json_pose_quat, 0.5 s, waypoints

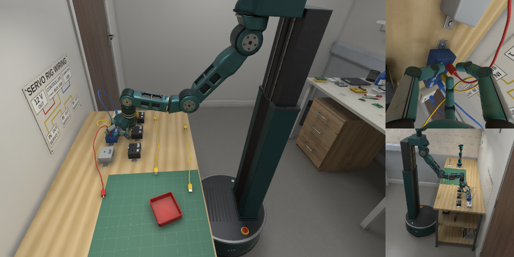R 667 -7 61, 70 -17 -69, 70 -4 72, 27, tips 0 -20 151, 20 12 153, -20 11 152. Base. Camera 324 857 701, -6 -82 -57, -100 3 6
{"arm": {"position": [0.667, -0.007, 0.061], "rotation": [0.321, 0.686, 0.614, 0.224], "gripper": 0.027, "thumb": [0.000, -0.020, 0.151], "index": [0.020, 0.012, 0.153], "middle": [-0.020, 0.011, 0.152]}, "base": [0.000, 0.000, 0.000]}

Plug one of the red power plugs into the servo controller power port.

{"arm": {"position": [0.610, 0.006, 0.078], "rotation": [0.316, 0.689, 0.613, 0.223], "gripper": 0.033, "thumb": [0.000, -0.027, 0.153], "index": [0.021, 0.012, 0.152], "middle": [-0.021, 0.012, 0.153]}}
